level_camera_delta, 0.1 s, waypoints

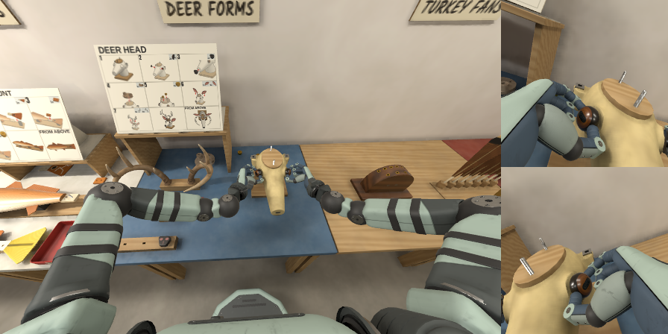R 144 509 424, -85 35 40, 42 -2 91, 16, tips 14 20 91, 14 58 91, 5 38 53, -8 37 47. L 35 508 419, 83 34 45, 47 4 -88, 16, tips 14 -20 91, 14 -58 92, 5 -38 53, -8 -36 47. Base. Head -3 48. Camera 685, 0 75 66, 100 0 0

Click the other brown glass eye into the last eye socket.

R496502500499499500486t501512497i502487494m500500501r500500500 L504502502499499500485t501488495i502512495m500500501r500500500 B500500500
